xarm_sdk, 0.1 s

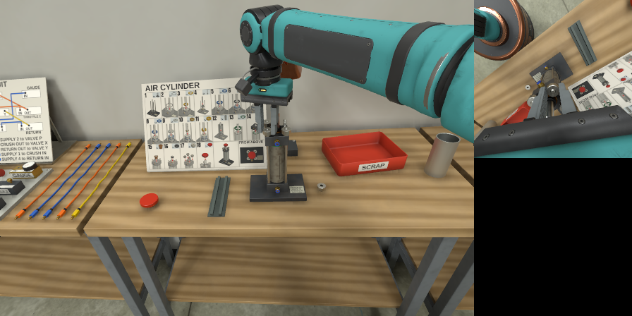R 564 166 221, 0 0 -100, 57 82 0, 24. Base. Camera -18 317 539, 83 -10 -56, -17 -98 -9
arm.set_servo_cartesian([563.6, 166.2, 221.2, 179.8, 0.1, 145.4])
arm.set_gripper_position(183)
base.move(0.0, 0.0, 0.0)

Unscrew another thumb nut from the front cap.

arm.set_servo_cartesian([561.9, 167.2, 222.5, 179.9, 0.0, 144.7])
arm.set_gripper_position(299)
